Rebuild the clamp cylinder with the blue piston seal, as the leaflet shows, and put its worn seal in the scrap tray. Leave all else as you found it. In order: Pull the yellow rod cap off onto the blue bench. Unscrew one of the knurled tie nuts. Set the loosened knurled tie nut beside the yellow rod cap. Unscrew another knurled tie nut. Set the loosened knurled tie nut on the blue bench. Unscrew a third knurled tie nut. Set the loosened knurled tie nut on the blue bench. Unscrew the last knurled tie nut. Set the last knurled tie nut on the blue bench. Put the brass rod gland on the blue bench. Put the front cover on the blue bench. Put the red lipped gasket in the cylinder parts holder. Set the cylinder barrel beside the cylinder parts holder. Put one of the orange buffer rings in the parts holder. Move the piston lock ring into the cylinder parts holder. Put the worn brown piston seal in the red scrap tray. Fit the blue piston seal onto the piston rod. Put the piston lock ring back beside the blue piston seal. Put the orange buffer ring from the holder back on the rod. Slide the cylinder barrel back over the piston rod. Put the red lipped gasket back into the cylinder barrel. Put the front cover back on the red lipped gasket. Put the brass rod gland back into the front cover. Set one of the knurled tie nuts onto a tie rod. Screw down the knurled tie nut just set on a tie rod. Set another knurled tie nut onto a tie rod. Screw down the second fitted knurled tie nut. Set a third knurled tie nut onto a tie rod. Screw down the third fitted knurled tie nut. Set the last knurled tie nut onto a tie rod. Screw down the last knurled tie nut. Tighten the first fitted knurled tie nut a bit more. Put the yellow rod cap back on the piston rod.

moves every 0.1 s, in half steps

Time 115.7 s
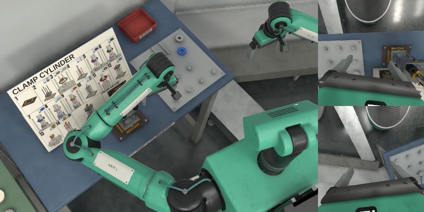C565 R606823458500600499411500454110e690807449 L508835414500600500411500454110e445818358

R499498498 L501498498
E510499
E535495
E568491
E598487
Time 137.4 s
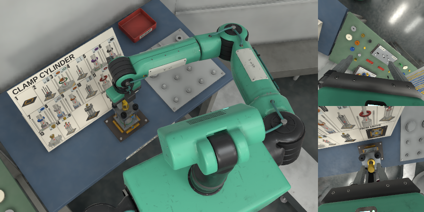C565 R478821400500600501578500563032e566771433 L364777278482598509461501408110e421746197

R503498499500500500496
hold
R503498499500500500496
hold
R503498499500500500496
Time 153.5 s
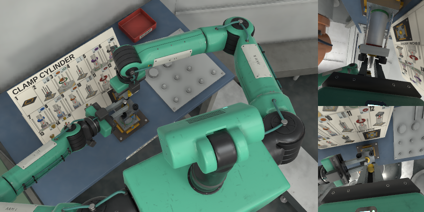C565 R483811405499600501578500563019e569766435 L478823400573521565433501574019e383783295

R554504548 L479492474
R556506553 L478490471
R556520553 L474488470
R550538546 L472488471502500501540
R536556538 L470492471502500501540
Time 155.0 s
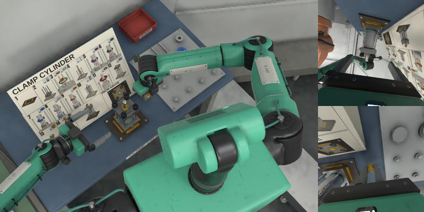C565 R498857425500600501578500563019e590783430 L456827385573520565433501574110e380776273

R502526501
R503512499
L503498499
R503498499
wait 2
R501498503
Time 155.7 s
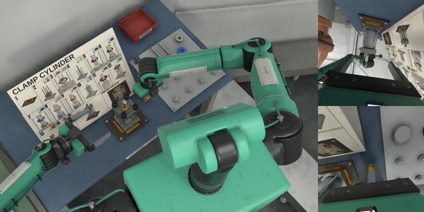C565 R498859425499600501578500563019e590785429 L456827385573520565433501574110e380776273

R501498509
R501498511
R501498509
R502498507
R501498509
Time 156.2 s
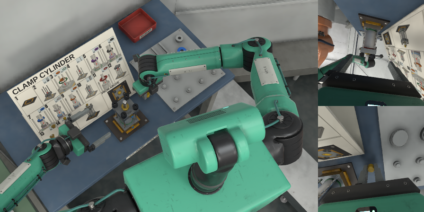C565 R498859428499600501578500563019e590785430 L456827385573520565433501574110e380776273

R501498509
R501498509
R503498510
R503498510
R501500509
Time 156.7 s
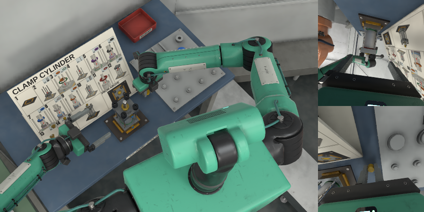C565 R498859431499600501578500563019e590784430 L456827385573520565433501574110e380776273

R501500509
R501500509
R501502509
R500506506
R501508503
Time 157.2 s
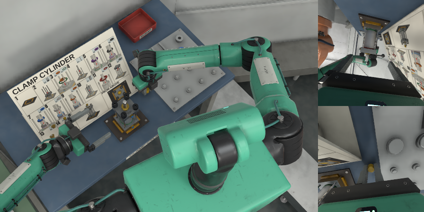C565 R498860433499600501578500563019e589784430 L456827385573520565433501574110e380776273

hold
R503502499
R501502498
hold
R503502499
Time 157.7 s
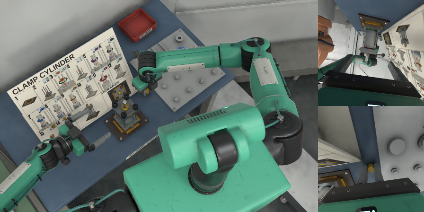C565 R498861433499600501578500563019e589785430 L456827385573520565433501574110e380776273

R503502499
hold
hold
R502500501
hold
R503500499
